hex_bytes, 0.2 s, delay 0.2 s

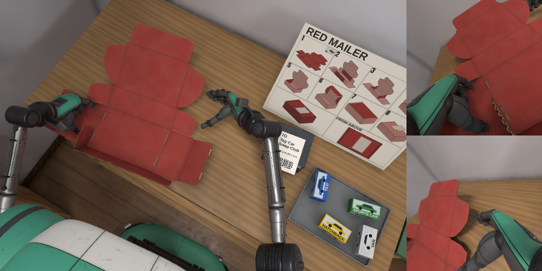R 28 891 411, -83 56 4, 18 21 96, 96, tips 15 -16 121, 21 105 124, 4 107 125, -12 107 121, -28 104 102. L -365 945 401, 15 99 -7, -39 0 -92, 57, tips 15 3 125, 15 -96 125, 6 -44 74, -10 -40 66, -21 -39 60. Base. Camera 960, 1 94 34, 100 -2 0

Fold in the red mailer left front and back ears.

93F6C27BD80080080000780181E80F7FF7FE7FE8008008008008008008017E580E8008008008008008008D5800800800804811801800800800800800800800800800800800800
